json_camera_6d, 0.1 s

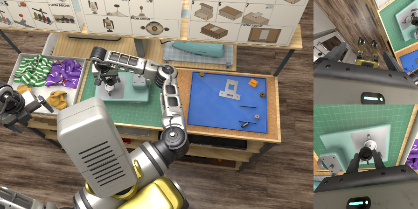R -224 -116 1278, 7 41 91, -100 6 5, 38. L -415 50 901, 7 41 91, 80 -57 20, 110. Base. Camera 1236, -7 -41 -91
{"right": {"position": [-0.224, -0.116, 1.278], "rotation": [0.033, 0.912, -0.408, -0.997, 0.058, 0.049], "gripper": 0.038}, "left": {"position": [-0.415, 0.050, 0.901], "rotation": [-0.601, -0.714, 0.360, 0.797, -0.572, 0.197], "gripper": 0.110}, "base": [0.000, 0.000, 0.000]}

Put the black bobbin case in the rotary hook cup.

{"right": {"position": [-0.235, -0.106, 1.301], "rotation": [-0.045, 0.913, -0.405, -0.997, -0.016, 0.074], "gripper": 0.028}, "left": {"position": [-0.414, 0.050, 0.900], "rotation": [-0.601, -0.713, 0.360, 0.797, -0.572, 0.197], "gripper": 0.110}, "base": [0.000, 0.000, 0.000]}
